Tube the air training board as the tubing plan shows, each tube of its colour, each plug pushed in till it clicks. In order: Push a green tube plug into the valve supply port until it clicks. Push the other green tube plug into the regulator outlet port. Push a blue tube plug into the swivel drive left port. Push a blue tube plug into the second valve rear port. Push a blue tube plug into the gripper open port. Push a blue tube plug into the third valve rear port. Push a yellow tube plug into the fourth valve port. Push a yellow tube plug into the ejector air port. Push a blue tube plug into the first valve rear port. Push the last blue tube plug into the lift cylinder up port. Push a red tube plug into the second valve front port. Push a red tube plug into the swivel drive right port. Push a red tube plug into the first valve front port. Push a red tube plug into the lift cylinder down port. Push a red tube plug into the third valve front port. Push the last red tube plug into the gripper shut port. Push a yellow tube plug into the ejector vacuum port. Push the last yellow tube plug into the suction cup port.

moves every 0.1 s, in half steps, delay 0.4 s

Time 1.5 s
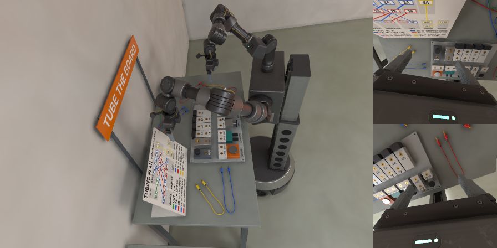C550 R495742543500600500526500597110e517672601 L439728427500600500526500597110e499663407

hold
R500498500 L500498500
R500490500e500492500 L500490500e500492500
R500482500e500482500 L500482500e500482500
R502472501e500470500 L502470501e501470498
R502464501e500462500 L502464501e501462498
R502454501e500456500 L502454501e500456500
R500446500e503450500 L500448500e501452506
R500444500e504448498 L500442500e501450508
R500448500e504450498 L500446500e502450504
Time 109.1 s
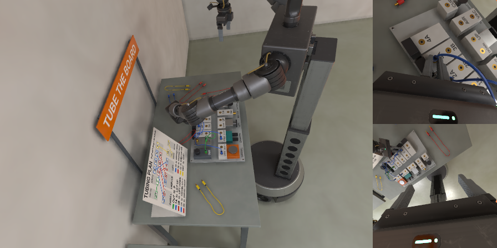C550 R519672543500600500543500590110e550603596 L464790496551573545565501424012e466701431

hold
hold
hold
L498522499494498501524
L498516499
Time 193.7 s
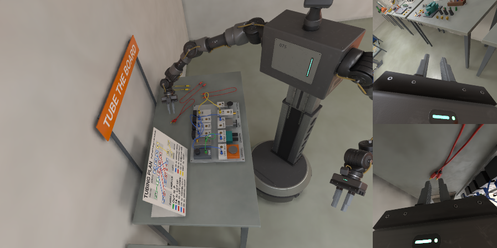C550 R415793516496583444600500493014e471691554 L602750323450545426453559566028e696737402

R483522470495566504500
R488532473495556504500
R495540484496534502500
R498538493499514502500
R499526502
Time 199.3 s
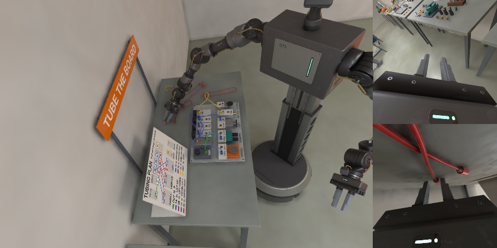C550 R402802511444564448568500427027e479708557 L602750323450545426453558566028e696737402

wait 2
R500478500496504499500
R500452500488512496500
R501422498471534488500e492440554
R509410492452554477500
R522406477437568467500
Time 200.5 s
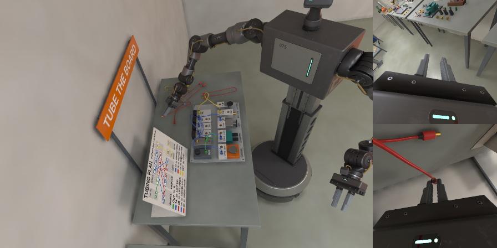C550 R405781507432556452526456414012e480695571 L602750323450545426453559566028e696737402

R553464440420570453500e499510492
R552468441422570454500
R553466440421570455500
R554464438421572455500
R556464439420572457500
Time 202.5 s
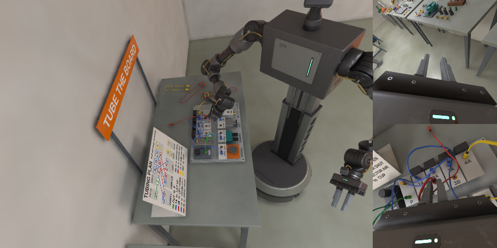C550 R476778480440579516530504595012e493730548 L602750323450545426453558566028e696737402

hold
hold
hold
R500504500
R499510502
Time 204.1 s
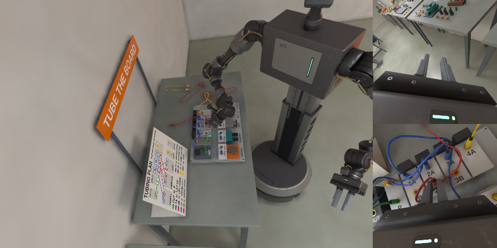C550 R476790480440577521533500594012e495733543 L602750323450545426453558566028e696737402

R497502500500500500500
R499502502500500497500
hold
hold
hold
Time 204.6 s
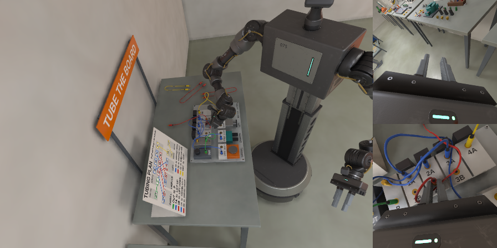C550 R476791480439576521533500594012e495733543 L602750323450545426453558566028e696737402

hold
hold
R500506500
R500510500
R500514500
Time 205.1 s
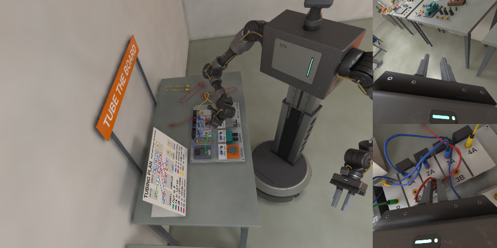C550 R476791480439577521533500594012e495733543 L602750323450545426453558566028e696737402

R500516500
R500520500
R500524500
hold
R499524502
R499524502498498493500
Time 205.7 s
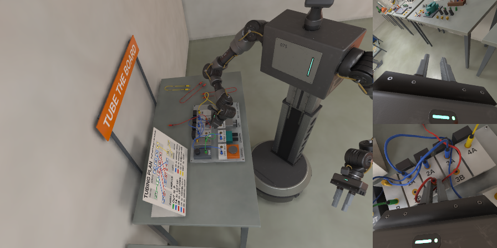C550 R476791480439576522533500594012e495733542 L602750323450545426453558566028e696737402

hold
hold
hold
R499518502498500496524
R499514502
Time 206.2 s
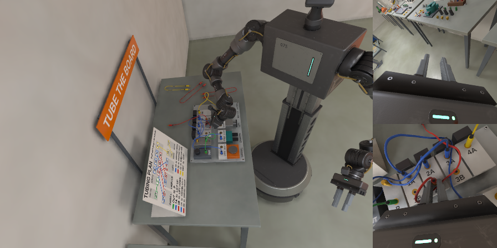C550 R476791480439576522533500594012e495733542 L603750323450545426453558566028e696737402

hold
R501512506
R501508508
R500504507
R499492504500500497500
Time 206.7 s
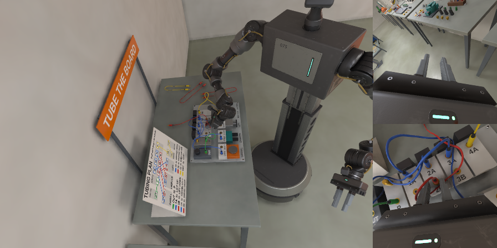C550 R476792479439576521533500594033e495733542 L602750323450545426453558566028e696737402

R496474502
R494434501498502499500
R490400503494506501500
R470384510478524509500
R445392516460546517500
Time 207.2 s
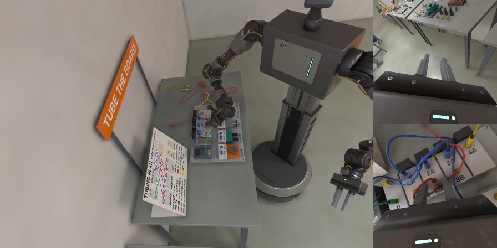C550 R476790480440577521533500594035e495733543 L602750323450545426453558566028e696737402

R423418522442566524500
R412446524430578527500
R410476527423584529500
R411502525421582528500
R412520524422580527500
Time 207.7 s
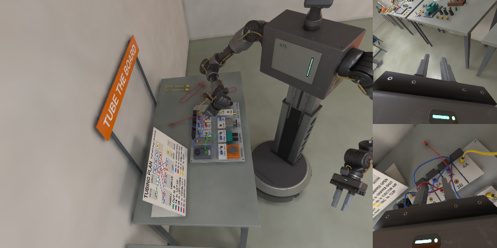C550 R469768483439577519551519584034e491728547 L602750323450545426453558566028e696737402

R410530523421580525500
R410536523419580524500e518518503
R414534521418576523500e536546482
R424530518424568521500e567582461
R434526518434560518500
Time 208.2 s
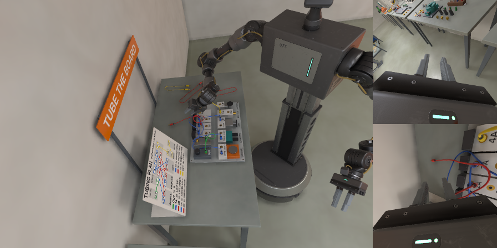C550 R445766489433573515573568496036e489722556 L602750323450545426453558566028e696737402

R437526520440556517500
R433528522437558517500
R428534523431562515500
R429542521431558515500e577546375
R433552519435554513500e565528344
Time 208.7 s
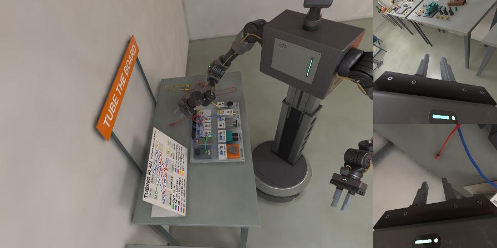C550 R426773494428569510539551423036e507741546 L602750323450545426453558566028e696737402

R456570515453538510500e548512356
R484578505476520505500e529500404
R499570502493506502500e520498447
R501552498e510496463
R501532498e506498475
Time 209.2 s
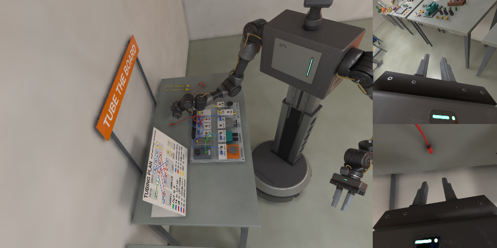C550 R410783500425566508493503400036e524752514 L602750323450545426453558566028e696737402

R502514497e504498488
hold
hold
R500500500
hold
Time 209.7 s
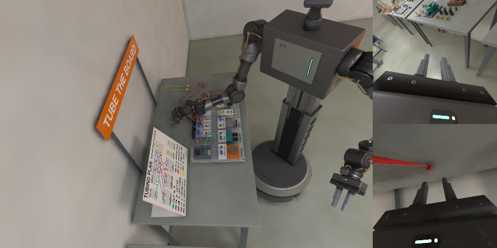C550 R409795500425565508490500401036e526751505 L602750323450545426453559566028e696737402

R500502500498498499493
R506506502499494492500e499498492
R512514504499490484500e498494483
R514522505500488480500e493492480
R514530505500488480500e490492483
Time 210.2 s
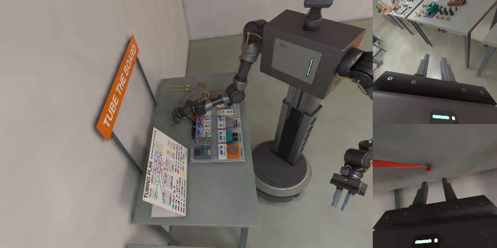C550 R410795500425565507490500400036e526751505 L602750323450545426453558566028e696737402

R508532503e491492478
R504530501499498494500e494492478
Re496494485
R501506498
R500500500
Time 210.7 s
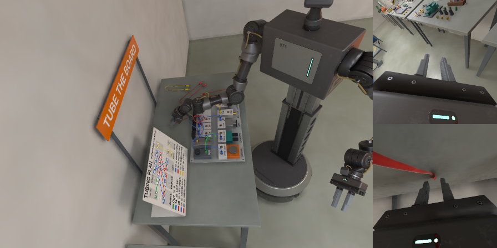C550 R412801501434575501499500400029e525749501 L602750323450545426453558566028e696737402

hold
hold
hold
R500500500500500500471
hold
hold
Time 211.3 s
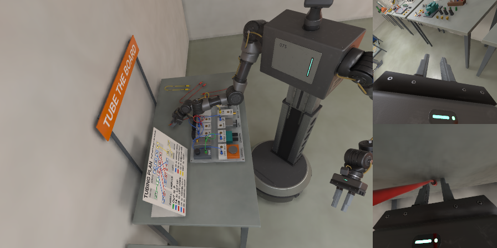C550 R413803501434575501499500400029e524749499 L602750323450545426453558566028e696737402

hold
hold
hold
hold
hold
hold
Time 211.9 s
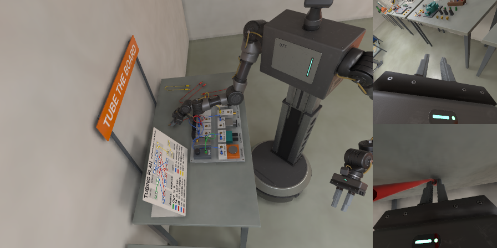C550 R413803501434575501499500400012e524749499 L602750323450545426453558566028e696737402

R500480500e502498487
R500458500e502494474
R501434498500498500500
R501424498504496501500
R504424498511488498500
R504432498518480499500
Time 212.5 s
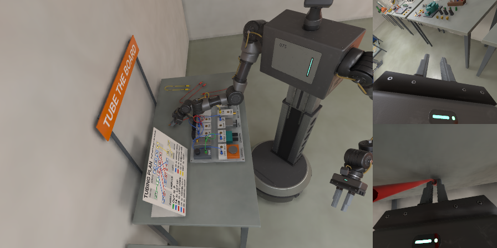C550 R413802501434575501499500400012e525749498 L602750323450545426453558566028e696737402

R506446499518478499500
R507460498514482501500
R506478499508490499500
hold
hold
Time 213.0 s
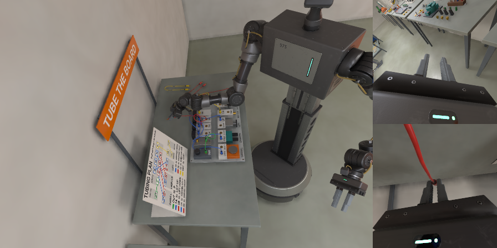C550 R414783500434576501508508401012e525749498 L602750323450545426453558566028e696737402

hold
hold
R507480498510488500500e501506526
R515454494522474501500e493510552
R527424488539454502500e475510596
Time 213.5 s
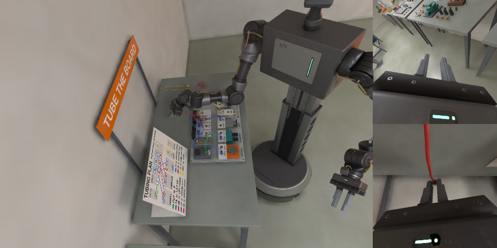C550 R414779500435576501514513402012e524749500 L602750323450545426453558566028e696737402

R536408479550440500500e443496639
R540402473556430499500
R542408471557428498500
R541408468561426496500e383408645
R541394458568420496500e392402594
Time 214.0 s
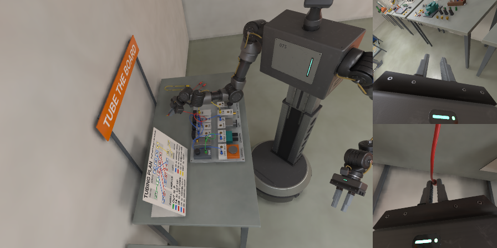C550 R418769498434575501534531411012e520750517 L602750323450545426453558566028e696737402

R535382444568418499500e412420524
R521380423563422500500e425440463
R505384411546438505500
R492380411522456521500
R491374423498470536500
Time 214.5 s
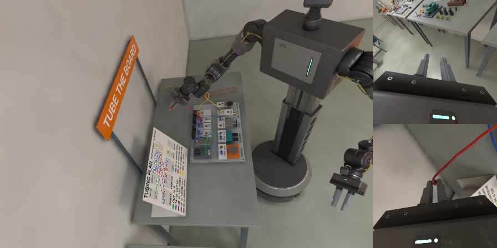C550 R427745490435576500573563474012e493730547 L602750323450545426453559566028e696737402

R497370440485474546500
R505366456481476548500
R511376468485480544500
R514384475487484538500
R514388478488488533500
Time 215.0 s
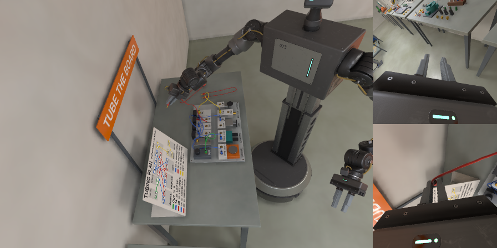C550 R428719471427568492566573520012e482721538 L602750322450545426453558566028e696737402

R512390484489490532500e472442514
R510390490492490531500e474442515
R508390496492492531500e477444518
R508390499492494531500
R504392501490496530500
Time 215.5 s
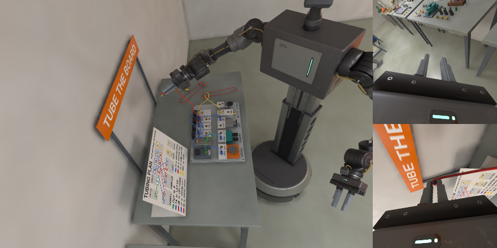C550 R430686463410534472531594517012e474706542 L602750323450545426453558566028e696737402

R500390503493496530500
R494388505494498528500
R482390507495502526500
R468402506496504522500
R449424504498506516500
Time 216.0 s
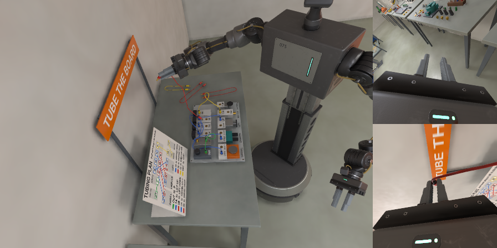C550 R432659462406508466504599511012e469693546 L602750323450545426453558566028e696737402

R440450503501506508500
R442472501502508504500
R450486500502506501500
R462490501502506501500
R477498500503502500500
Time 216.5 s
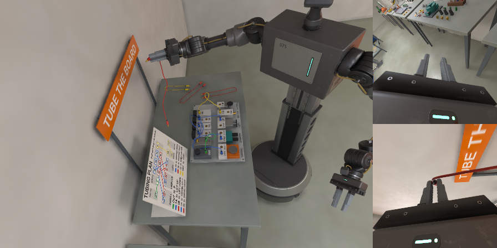C550 R424636463406490469486599509012e466685543 L602750323450545426453558566028e696737402

hold
hold
R500502500
hold
hold
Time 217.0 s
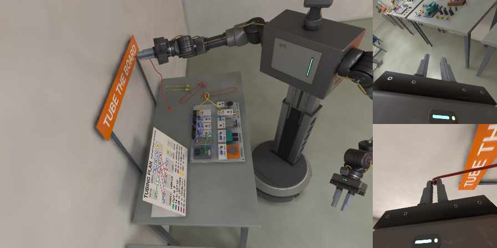C550 R415633463404489473486598511012e465683542 L602750323450545426453558566028e696737402

hold
hold
hold
hold
hold
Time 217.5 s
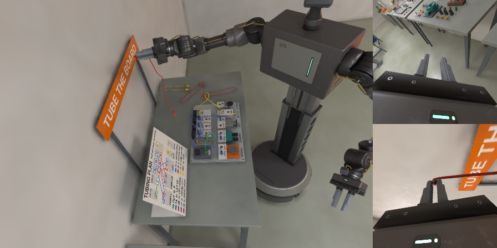C550 R414633463404489472486598512012e466684541 L602750323450545426453558566028e696737402

hold
hold
hold
hold
hold
